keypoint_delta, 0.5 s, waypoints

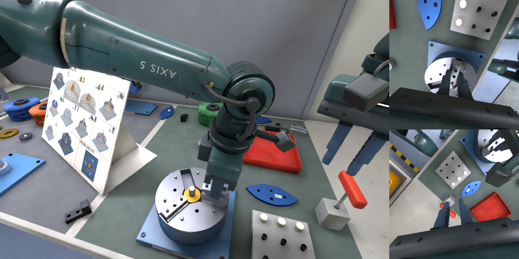R 229 197 200, 0 100 0, -70 0 71, 22. L 43 296 226, -10 99 3, -27 0 -96, 16. Base. Head 0 34. Camera 406, 0 57 82, 100 0 0

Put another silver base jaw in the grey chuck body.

R500500500 L504505499498500516490500487 B500500500
